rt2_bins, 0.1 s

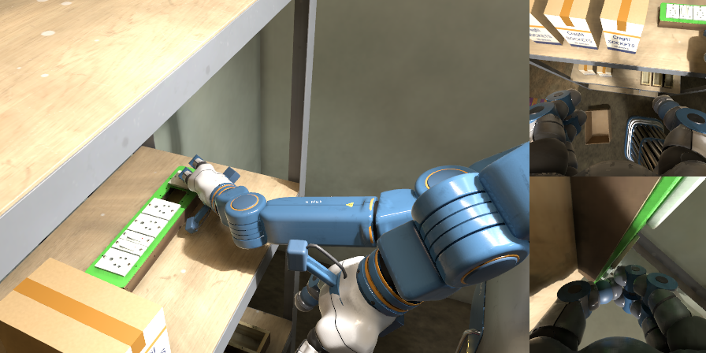R 730 -30 53, 75 -62 -23, 51 32 80, 0, tips 0 -7 107, 16 5 110, -16 6 110. L 398 359 209, 57 10 -82, 17 -98 0, 84, tips 0 54 116, 15 -53 117, -15 -52 117. Camera 317 678 674, 29 -74 -61, -93 -36 0

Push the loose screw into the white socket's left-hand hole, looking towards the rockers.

0 128 129 128 126 127 128 255 128 128 128 128 128 128 128 128 128 128 128 128 128 128 128 67 128 128 128 128 128 128 128 128 128
